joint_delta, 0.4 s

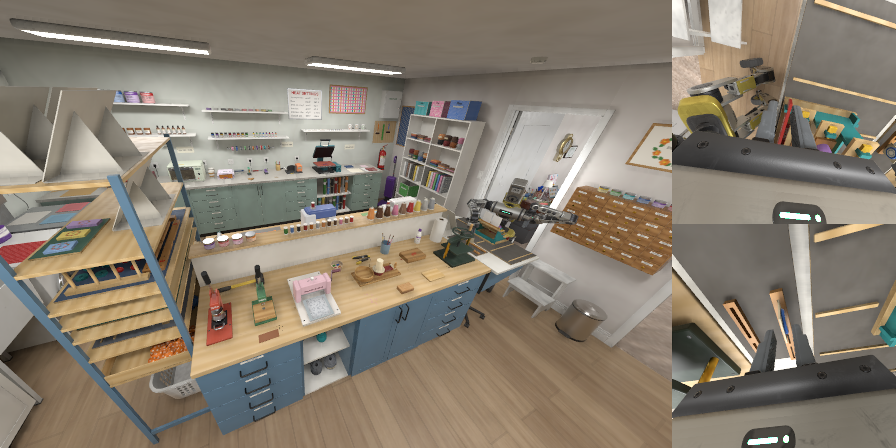R joints 104 14 -108 42 -61 78 -46, 630 -124 101, 12 23 -96, -94 34 -4, 24. L joints 138 56 -100 126 -50 99 -39, 280 197 212, -2 0 -100, 94 -34 -2, 20. Torso joints 356. Base. Camera 2900 254 1199, -62 -61 -49, -72 69 5

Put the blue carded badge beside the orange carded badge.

R466478498473494481492500 L500499500500500500501500 B500500500
